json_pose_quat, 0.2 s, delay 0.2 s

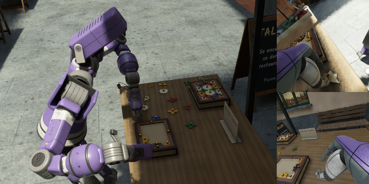R 336 -346 212, -5 71 -71, 100 6 0, 15, tips 15 26 124, 15 68 125, 6 44 74, -10 40 66. L 265 133 41, 0 0 -100, -18 98 0, 13, tips 15 -27 125, 15 -66 126, 6 -44 74, -10 -40 66. Base. Camera 438 -1413 1135, -8 85 -51, 100 4 -9
{"right": {"position": [0.336, -0.346, 0.212], "rotation": [0.280, -0.631, -0.674, -0.263], "gripper": 0.015, "thumb": [0.015, 0.026, 0.124], "index": [0.015, 0.068, 0.125], "middle": [0.006, 0.044, 0.074], "ring": [-0.010, 0.040, 0.066]}, "left": {"position": [0.265, 0.133, 0.041], "rotation": [0.002, -0.092, 0.996, 0.001], "gripper": 0.013, "thumb": [0.015, -0.027, 0.125], "index": [0.015, -0.066, 0.126], "middle": [0.006, -0.044, 0.074], "ring": [-0.010, -0.040, 0.066]}, "base": [0.000, 0.000, 0.000]}

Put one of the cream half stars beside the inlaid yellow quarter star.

{"right": {"position": [0.335, -0.346, 0.212], "gripper": 0.014, "ring": [-0.010, 0.040, 0.065]}, "left": {"position": [0.265, 0.134, 0.031]}}
